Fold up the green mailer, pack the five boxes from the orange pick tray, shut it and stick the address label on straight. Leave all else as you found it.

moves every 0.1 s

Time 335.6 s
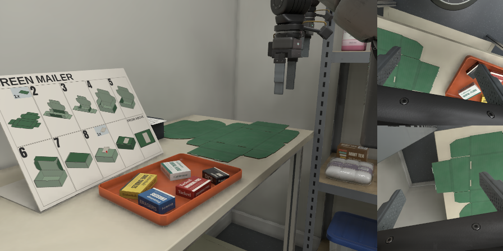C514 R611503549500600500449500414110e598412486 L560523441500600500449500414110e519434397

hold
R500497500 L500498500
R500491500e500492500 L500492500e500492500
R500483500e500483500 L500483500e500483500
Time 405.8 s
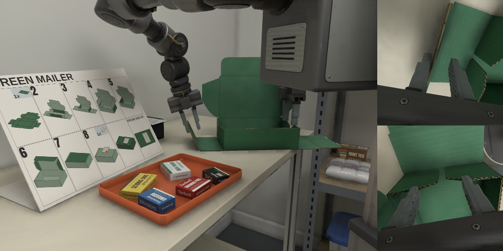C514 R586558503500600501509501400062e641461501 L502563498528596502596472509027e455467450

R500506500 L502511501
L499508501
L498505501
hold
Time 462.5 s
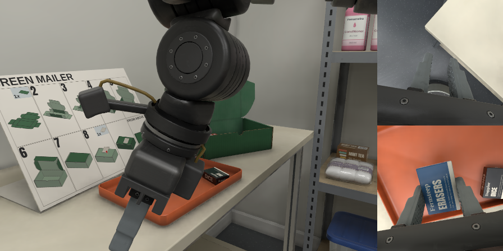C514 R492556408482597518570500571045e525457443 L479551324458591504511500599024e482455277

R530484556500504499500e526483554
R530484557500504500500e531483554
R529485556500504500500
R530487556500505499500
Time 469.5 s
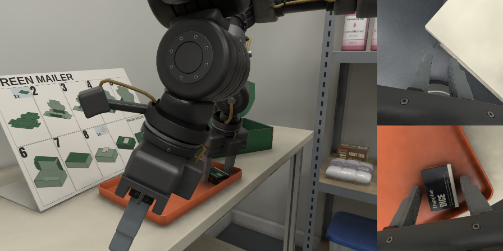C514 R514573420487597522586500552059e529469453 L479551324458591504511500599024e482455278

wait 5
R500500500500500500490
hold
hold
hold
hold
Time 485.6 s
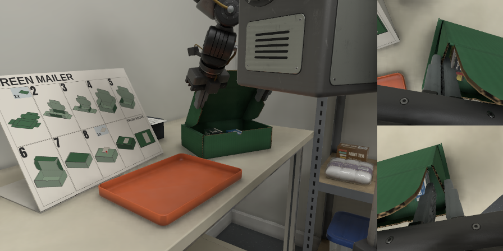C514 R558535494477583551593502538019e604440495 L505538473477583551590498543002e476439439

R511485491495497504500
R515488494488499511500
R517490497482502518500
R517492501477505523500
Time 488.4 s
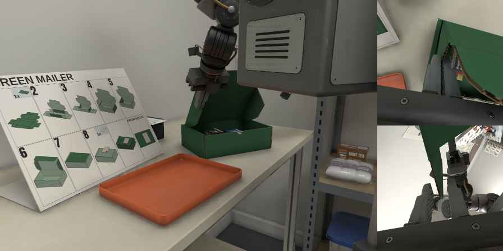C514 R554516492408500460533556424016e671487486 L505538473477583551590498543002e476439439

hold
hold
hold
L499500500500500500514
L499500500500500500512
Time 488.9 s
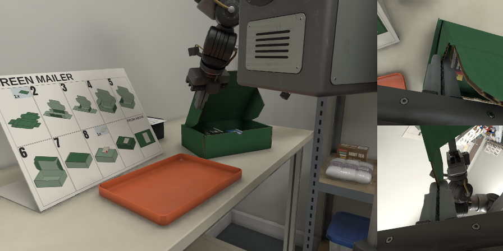C514 R554516492408500460533556424002e671487486 L505538473477583551590498543002e476439439

hold
hold
hold
L502495498
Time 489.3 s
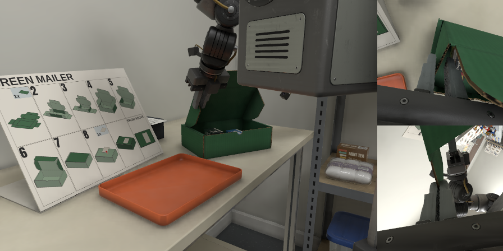C514 R554516492408500460533556424002e671487486 L505538473477583551590498543014e476439439

L503489495500501500504
L501483490499503502500e505479495
L497481486498505503500e503473491
L488485485496504501500
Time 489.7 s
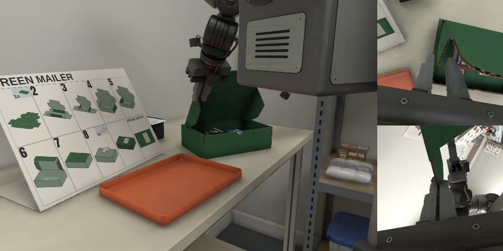C514 R554516492408500460533556424002e671487486 L505532469477583551592501540018e478432437

R500501499 L477491488493502498500
R501504496503500501500 L473495496489500495500
R503508492508499504500 L477496504485499493500
R506514485514500506500 L486496511483498492500
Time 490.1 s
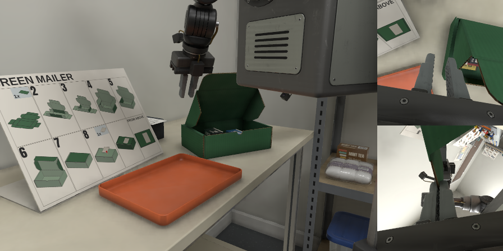C514 R555517490409500460531563429002e672487485 L495529468484592535592501539018e461430429

R509519481519500508500 L495497517483498492500
R511524480523500510500e505503496 L508498522484499492500
R510527480524500511500 L519499525486499492500
R509526483521500509500 L532503526491499495500
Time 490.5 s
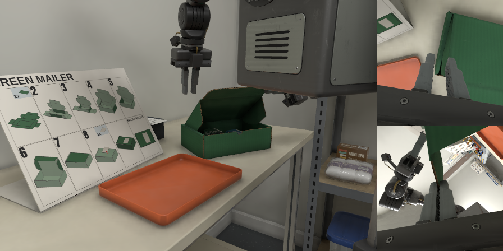C514 R559527481408500460520586453002e674489483 L500528477494599514591500541018e461432430

R507522487518500508500 L542508525
R505517491515500506500 L547513522e545511524
R504514493512500505500 L546515519
R502509497507500503500 L539518515
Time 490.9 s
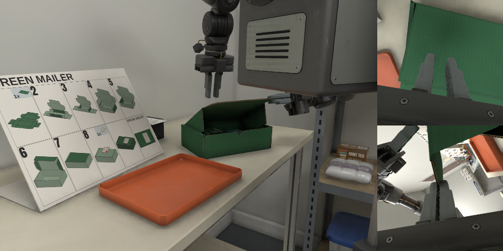C514 R561534477408500460513595470002e674492482 L519533486494599512591500541018e479437439

L531521511
L517521506
R499500500501500500500 L506519502
L500515500
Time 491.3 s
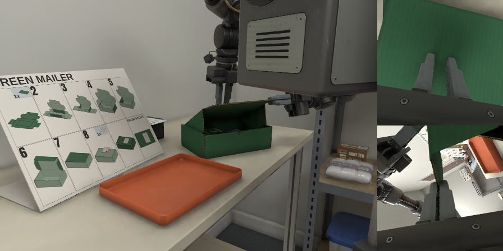C514 R561534477409500459513595471002e674492482 L525542488494599513591500541018e487444443

L500510500
L500506500
hold
hold
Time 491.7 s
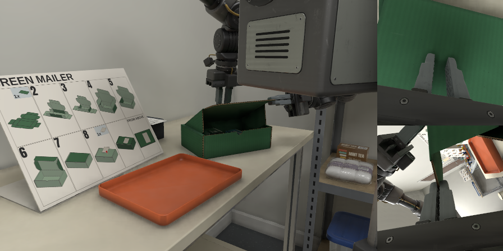C514 R561534477409500459513595471002e674492482 L525544488494599513591500541018e487446444

R500504499513500506500
R501510498526500512500
R500514499535500516500
R499515501538500517500e490503505
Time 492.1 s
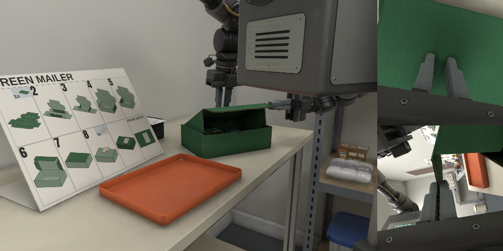C514 R561539477409500459496600508003e672494483 L525544488494599513591500541018e487446444

R498515503539501518500e488503506
R497515506540501518500
R496513508540500518500
R496511509539500517500 L500500499
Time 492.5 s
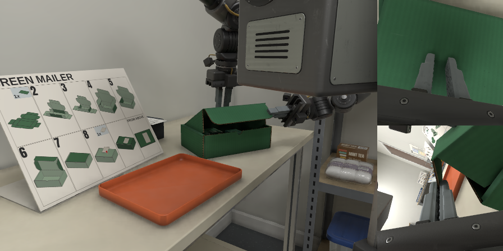C514 R560545479409500459473576559003e667495485 L525544488494599513591500541018e487446444

R495509509535501516500
R495507509532501515500
R495505509528501513500
R496503508525501511500
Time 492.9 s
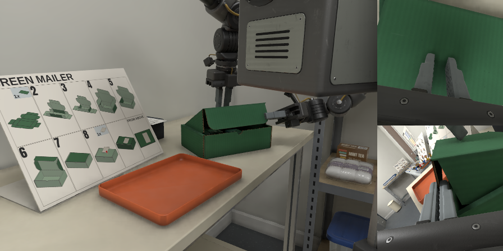C514 R558548483409500459462537585003e663497487 L525544488494599513591500541018e487446444

R497503506520500509500 L500502499
R498505503516500507500 L500504498
R499507501512500505500 L501506497
R500509500510501504500 L501507497
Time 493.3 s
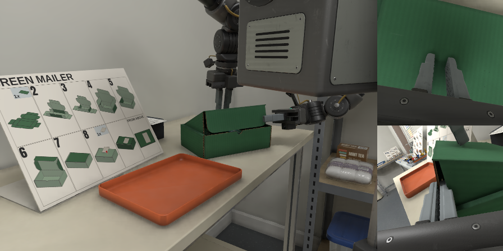C514 R558550484409500459460518590003e660499487 L525545487494599513591500541018e487447444

R501509499508501504500 L502507497
R501509498 L502507497
R501507497 L501506497
R500505497500500499500 L500505497
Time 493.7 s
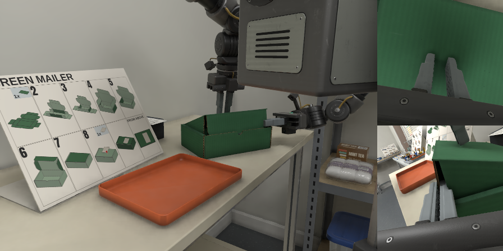C514 R558554484409499460460511591003e659501487 L526547487494599513591500541018e487448444

hold
hold
hold
R500503499499500499514 L500503499
R502502499499500499508
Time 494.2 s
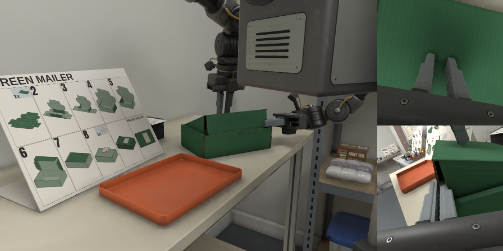C514 R558554483409499459459512591006e659501487 L526547486494599513591500541018e487448444

R507503503498501498500
R514503508
R523502511497500498500
R528500513497500498500e514494496 L500503500
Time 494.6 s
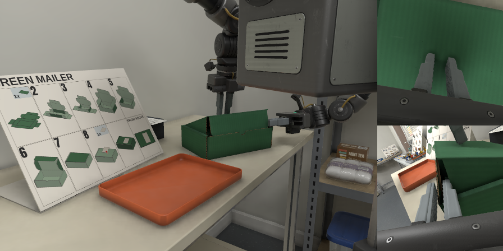C514 R563554485409500459460514590011e662500486 L526547486495599513591499541018e487449444

R527494511e514491497 L500504499
R522488509 L501507498
R517485508 L501511497
R516487508 L502516496
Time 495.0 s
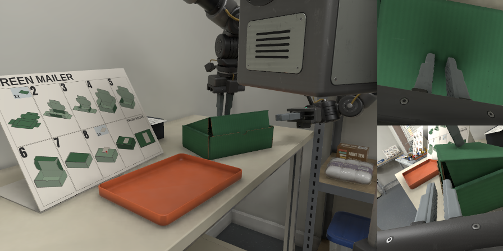C514 R572550489408501460460516590011e668496484 L526548486494599514591500541018e487450444

R510492506 L502517498
L501515499
L500514499
L500512500
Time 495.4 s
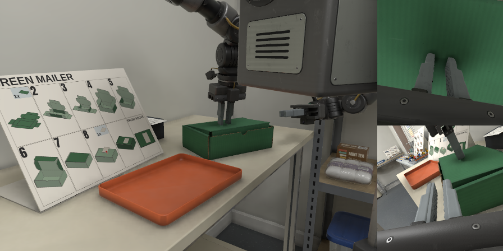C514 R576547490409500460460516590011e671494484 L527555484494599513591500541018e488454445

L500510500
R500500500 L500509500
hold
L499503500
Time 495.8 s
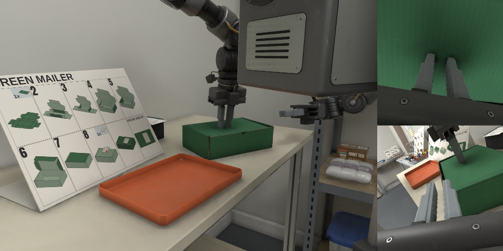C514 R576547490409500460460516590011e670494484 L527557484494599513591500541018e488456446

L499497500
L499489500e501489499
L500477501
L500471500
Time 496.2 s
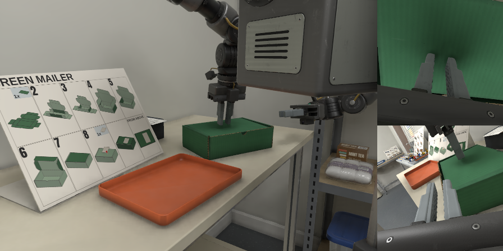C514 R575547491409500460460516590011e670494484 L526553485494599513591500541018e488452445

L500479499
hold
L500500500
hold
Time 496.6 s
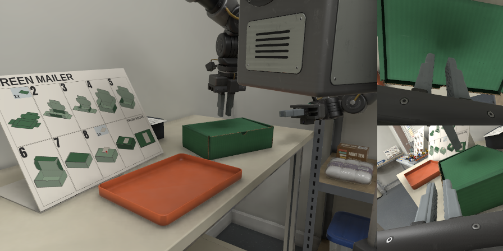C514 R576547491409500460460516590011e671494484 L526547484494599513591500541018e487448444

L499500500500499500540
L494500497499490498540
L488500493498479496540
L480500490498469495540
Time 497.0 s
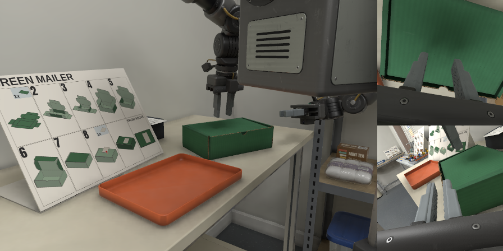C514 R576547490409500460460516590011e670494484 L524547483495599511584498554043e484449444

L476500489498461495527
L474500488497458495500
L474500487496456495500e472507491
L473501487496456496500
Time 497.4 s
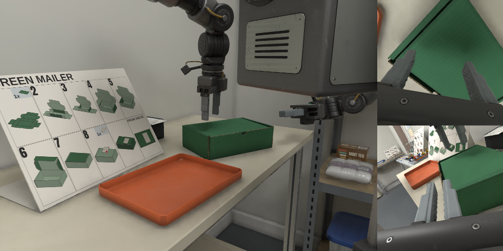C514 R575547491409500460460516590011e670494484 L514547478498600505539497592070e472453441

L473504487496457497500
L472507489497456498500e478503490
L473510490498458499500e480501490
L477510492499464499500
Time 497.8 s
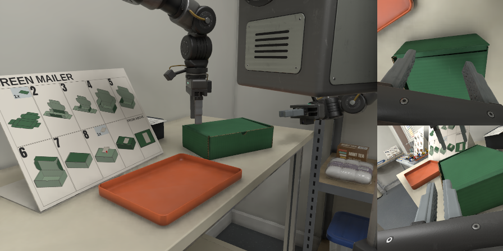C514 R575547491409500460460516590011e670494484 L504549474500600500485500599070e462455437

L482511494500472500500
L490520497500484500500
L498529500
L503530501
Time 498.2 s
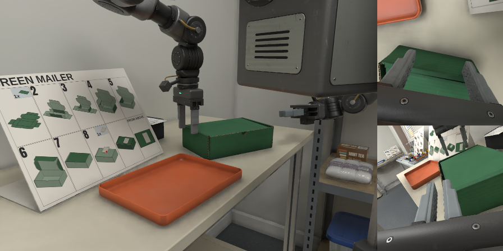C514 R575547490409500460460516590011e671494484 L497557472500600499453501588070e458462435

L504524502
L505515502
L506507503
L508502507
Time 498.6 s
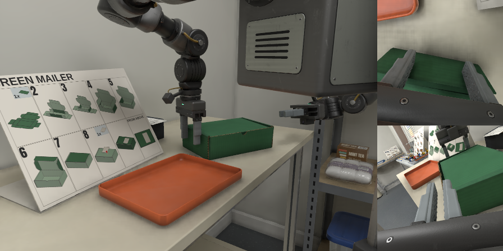C514 R575547491409500460460516590011e671494484 L500565473500600499453501589070e461468437

L510500511500502500500
L515500515500503500500
L518500519500503500500
L520500522500504500500
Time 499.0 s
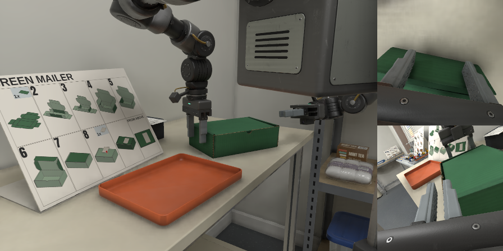C514 R575547491409500460460516590011e670494484 L504566478500600499456501590070e468469440

L520500523501504500500
L519500522501504500500
L517500519500503500500
L512499514500502500500
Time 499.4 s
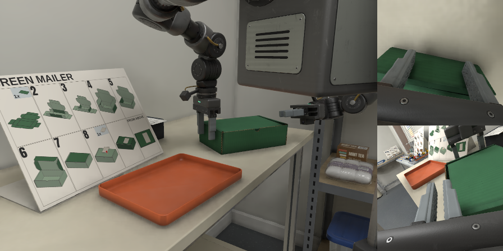C514 R575547491409500460460516590011e671494484 L513566488500600499462501592070e481470444

L507499508
L499497503501501500500
L495495498e494492498
L495495498
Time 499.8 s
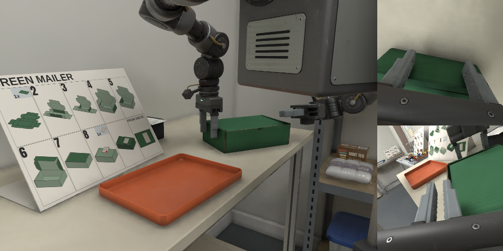C514 R576547491409500460460516590011e671494484 L514565490500600500463500593070e482469445

hold
hold
hold
R487496500506503499515 L498481499
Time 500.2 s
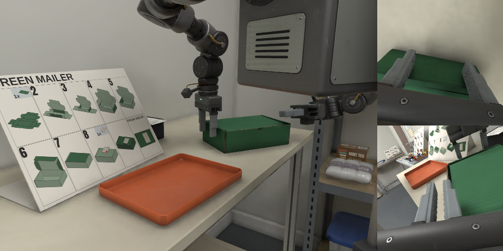C514 R576547491409500460460516590011e670494484 L514564490500600500463500593070e482468445

R472492500514507497500 L496464497
R457488500522510495500e496475510 L493462490
R450487499526512493500e495480508 L491472479500499500500
R447486500529512492500e489484510 L488473471e472473488
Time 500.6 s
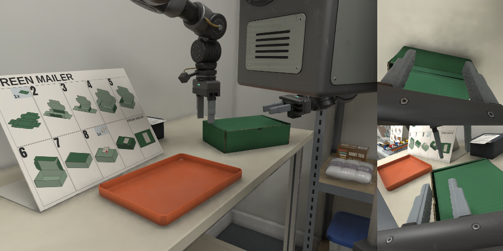C514 R560543491405515474473493596026e668486487 L511551486500600500463500593070e475458442

R447485501530512492500e479485514 L486468465e469464483
R446484502530512492500 L484465461499499500500e467465479
R446484502530512492500 L483464459e468470477
R446487502530512492500 L483464460499499500500e472466475
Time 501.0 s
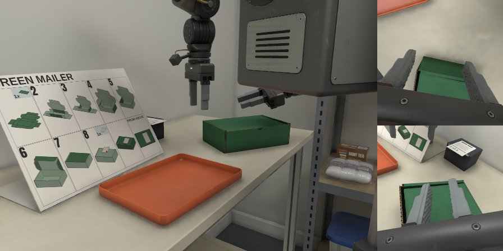C514 R537537492405532501485455588026e656481494 L505537470500600500461500592070e461444434

R445492502530512492500 L484464460500499500500e476461472
R443497502530512492500 L485464460499499500500e477464470
R442502502529512491500e422512506 L485466461499499500500e477472470
R442504502529512491500e416513499 L487471468499499500500e481478474
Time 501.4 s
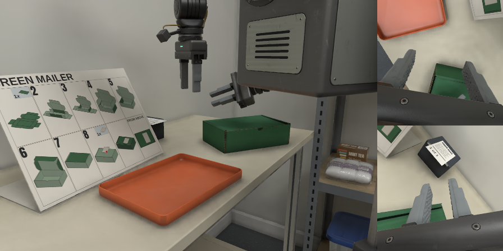C514 R514536493412537531490423563026e629484499 L498522454500600501460499592070e451430422

R441505502529512491500e408508491 L489477474e485483478
R443506502528512491500e403496482 L494489486e493491488
R444503502528512491500e401485473 L499496495
R453501501524511493500e419486469
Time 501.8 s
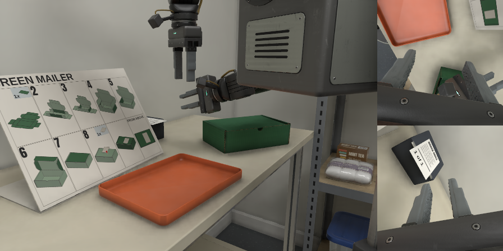C514 R490538494424530558485405529026e589482493 L495516447500600500459500591070e447425416

R464500500518508495500e443495473
R480500499510505497500e470500483
Re490502494
hold
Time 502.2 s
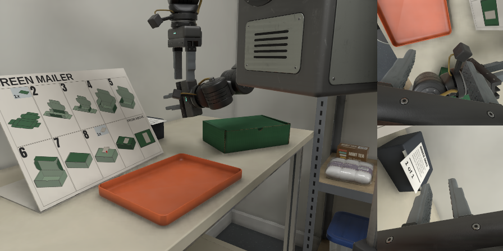C514 R480538494431522569482403513026e574481486 L495516447500600500459500591070e447425416

hold
R497517503501501501500e488503491
R493534505501501502500
R491539506501501502500
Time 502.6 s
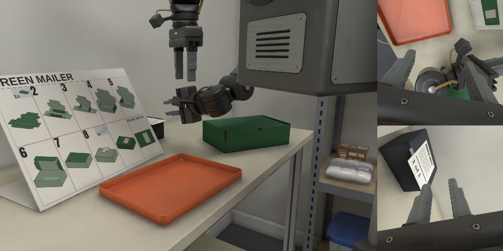C514 R480543495431521569483402513026e570483482 L496516447500600500459500591070e447425416

R492534507501501502503
R491524510
R489514512500500500494
R488506513
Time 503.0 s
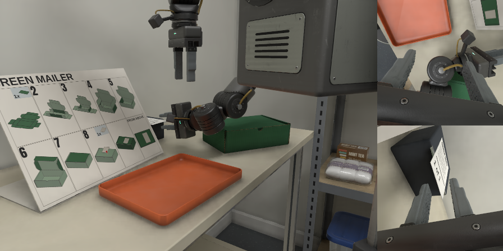C514 R476555499431519570485402512029e566492477 L495516447500600500459500591070e447425416

R488504512500500500490
R491502509
R495501505
hold
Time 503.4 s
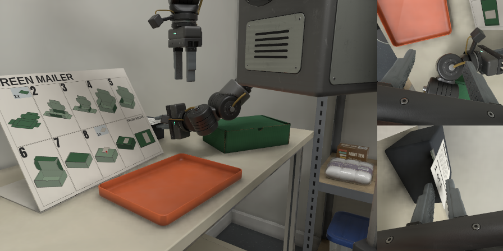C514 R471556504431519570485402512018e565494475 L495516447500600500459500591070e447425416

hold
R500500500500500500482
R500500500
hold
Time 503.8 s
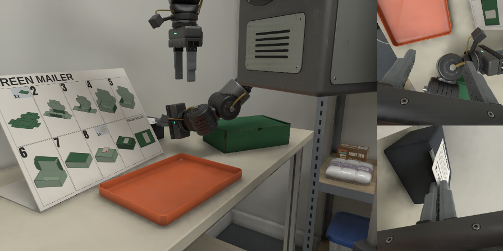C514 R471556504431518570486402512001e565494475 L495516447500600500459500591070e447425416

hold
hold
hold
R500501499
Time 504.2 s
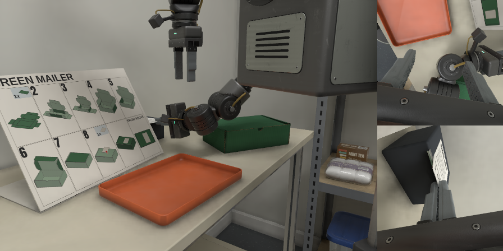C514 R471556504431517570486402511000e565494475 L495516447500600500459500591070e447425416

R500498499
R501492499
R502486498 L500499500
R504481497
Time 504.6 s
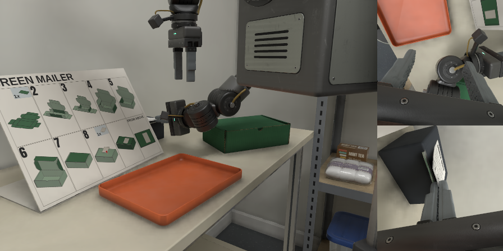C514 R471553504431519570485402512000e566491477 L495516447500600500459500591070e447425416

R504476497
R504472497
R505470497501500501500
R506466497502500502500
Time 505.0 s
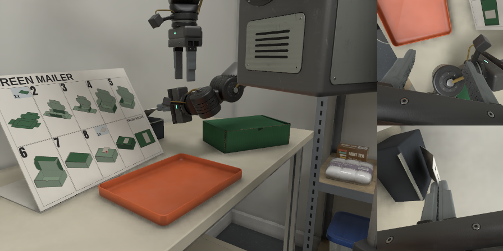C514 R473541502431518570486402511000e568483481 L495516447500600500459500591070e447425416

R505468496502500502500
R503478497
hold
hold
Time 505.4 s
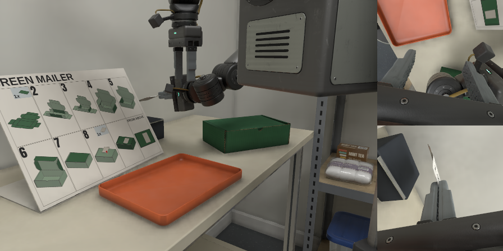C514 R475532501431516571487401510000e570476484 L495515447500600500459500591070e447425416

R500501501
hold
hold
B498500496
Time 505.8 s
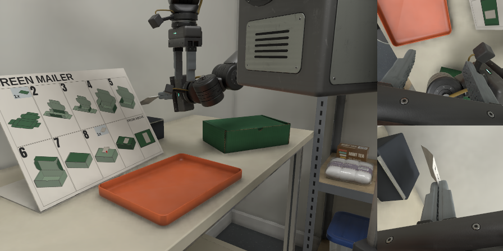C514 R474533501431516571487401510000e570477484 L495516447500600500459500591070e447425416

B494500484
B488500466
R503499500 L503499500 B481501450
B477501439
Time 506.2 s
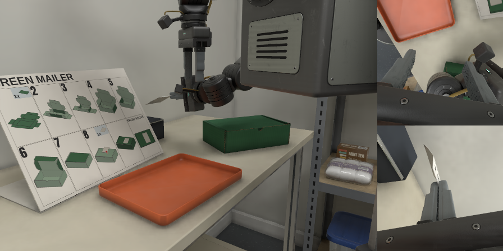C514 R488533505437516576488401511000e582477479 L504516450500600500467501595070e454425422

R504498499 B474502433
B475502433
R500500500 B477501439
B481501451
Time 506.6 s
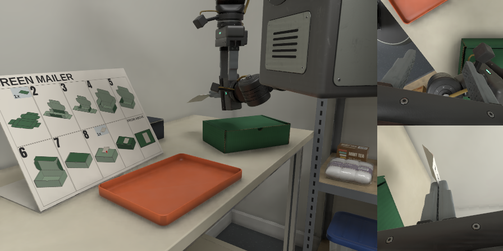C514 R522532508453516587491401513000e608476465 L527515451499600500486500599070e471425434

B486501465
R498500500 B493500482
R497500500
L497501501
